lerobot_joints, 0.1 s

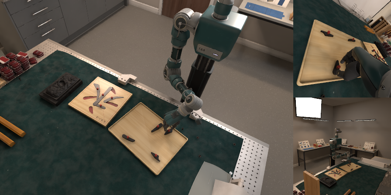R joints 8 -1 -43 104 -35 -101 73, 441 6 845, 4 -2 -100, 77 -63 5, 13, tips 15 27 125, 15 67 125, 7 43 74, -10 40 66, -21 39 59. Torso joints 781. Base. Camera 1005 107 1811, -56 -26 -78, -50 86 7
{"j1.pos": 7.5, "j2.pos": -0.7, "j3.pos": -42.7, "j4.pos": 103.7, "j5.pos": -35.3, "j6.pos": -100.7, "j7.pos": 72.6, "grip.pos": 13, "thumb_x.pos": 14.8, "thumb_y.pos": 27.3, "thumb_z.pos": 124.6, "index_x.pos": 15.2, "index_y.pos": 67.0, "index_z.pos": 125.4, "middle_x.pos": 6.6, "middle_y.pos": 43.5, "middle_z.pos": 73.7, "ring_x.pos": -9.7, "ring_y.pos": 39.9, "ring_z.pos": 65.9, "little_x.pos": -21.0, "little_y.pos": 39.1, "little_z.pos": 59.5, "t1.pos": 781.5, "forward.pos": 0.0, "left.pos": 0.0, "turn_left.pos": 0.0}

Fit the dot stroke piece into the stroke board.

{"j1.pos": 7.0, "j2.pos": -0.4, "j3.pos": -42.9, "j4.pos": 102.2, "j5.pos": -35.7, "j6.pos": -99.0, "j7.pos": 73.8, "grip.pos": 6, "thumb_x.pos": 14.8, "thumb_y.pos": 33.3, "thumb_z.pos": 124.6, "index_x.pos": 15.2, "index_y.pos": 62.0, "index_z.pos": 125.4, "middle_x.pos": 6.6, "middle_y.pos": 43.7, "middle_z.pos": 73.3, "ring_x.pos": -9.7, "ring_y.pos": 40.0, "ring_z.pos": 65.9, "little_x.pos": -21.1, "little_y.pos": 38.7, "little_z.pos": 59.6, "t1.pos": 781.5, "forward.pos": 0.0, "left.pos": -0.2, "turn_left.pos": 0.0}
